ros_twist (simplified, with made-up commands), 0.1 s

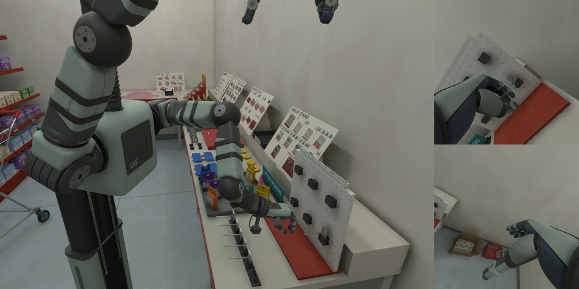R 526 -213 1554, 0 0 -100, 100 0 0, 81, tips 13 -10 103, 18 89 104, 3 89 105, -11 90 102. L 577 87 965, 34 17 -93, -83 -41 -37, 7, tips 13 -30 104, 20 -49 105, 5 -49 106, -9 -33 55. Base. Camera 545 -596 1523, -26 89 -38, 96 28 0

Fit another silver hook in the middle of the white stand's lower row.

right_twist: {linear: {x: 0.000, y: 0.000, z: 0.000}, angular: {x: 0.00, y: 0.00, z: 0.00}}
right_gripper: {position: 0.081}
right_thumb: {thumb_x: 0.000, thumb_y: 0.000, thumb_z: 0.000}
right_index: {index_x: 0.000, index_y: 0.000, index_z: 0.000}
right_middle: {middle_x: 0.000, middle_y: 0.000, middle_z: 0.000}
right_ring: {ring_x: 0.000, ring_y: 0.000, ring_z: 0.000}
left_twist: {linear: {x: -0.187, y: -0.075, z: -0.078}, angular: {x: -0.18, y: 0.43, z: -0.04}}
left_gripper: {position: 0.007}
left_thumb: {thumb_x: 0.000, thumb_y: 0.000, thumb_z: 0.000}
left_index: {index_x: 0.000, index_y: 0.000, index_z: 0.000}
left_middle: {middle_x: 0.000, middle_y: 0.000, middle_z: 0.000}
left_ring: {ring_x: 0.000, ring_y: 0.000, ring_z: 0.000}
cmd_vel: {linear: {x: 0.000, y: 0.000}, angular: {z: 0.00}}
